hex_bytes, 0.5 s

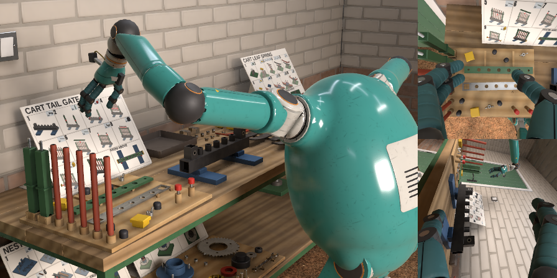R 320 561 1980, -85 -21 -48, 27 -96 -7, 126, tips 0 -75 146, 12 74 147, -12 74 147. L -304 370 1610, -39 87 28, 59 0 81, 72, tips 0 46 146, 12 -43 146, -12 -43 146. Base. Camera 1523, 0 28 96, 100 1 0

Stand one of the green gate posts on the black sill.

8008008008008008000008008008008008008008008008008CF3908FB8048BB7EE82D8007CF7FF8008237FF8008237FF800800800
